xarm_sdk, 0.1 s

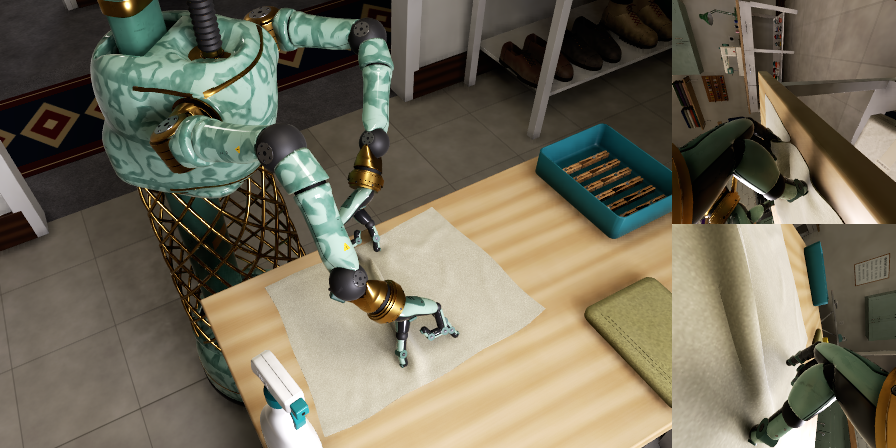R 531 -324 789, 36 -32 -88, 67 74 1, 60, tips 12 -10 102, 13 89 104, 6 36 63. L 374 -166 790, 50 -47 -73, 68 74 -1, 29, tips 12 -11 105, 12 -68 106, 5 -37 62. Camera 591 -831 1626, -25 63 -73, 95 31 -6
right.set_servo_cartesian([531.3, -324.3, 788.7, 179.5, 28.7, 137.3])
right.set_gripper_position(635)
right.move_thumb(12.1, -10.1, 102.2)
right.move_index(12.7, 89.2, 103.7)
right.move_middle(5.6, 36.2, 62.7)
left.set_servo_cartesian([373.6, -165.9, 790.2, -179.5, 43.2, 137.7])
left.set_gripper_position(311)
left.move_thumb(11.5, -10.6, 104.7)
left.move_index(12.4, -68.4, 105.6)
left.move_middle(5.4, -36.9, 62.1)

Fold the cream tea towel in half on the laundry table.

right.set_servo_cartesian([532.2, -325.0, 785.4, 179.4, 28.6, 137.5])
right.set_gripper_position(473)
right.move_thumb(15.0, -5.0, 103.3)
right.move_index(13.7, 91.1, 103.1)
right.move_middle(5.7, 36.1, 62.7)
left.set_servo_cartesian([375.4, -165.9, 787.2, -179.2, 43.0, 137.8])
left.set_gripper_position(127)
left.move_thumb(13.7, -22.6, 102.9)
left.move_index(13.5, -57.1, 103.7)
left.move_middle(5.4, -36.9, 59.4)
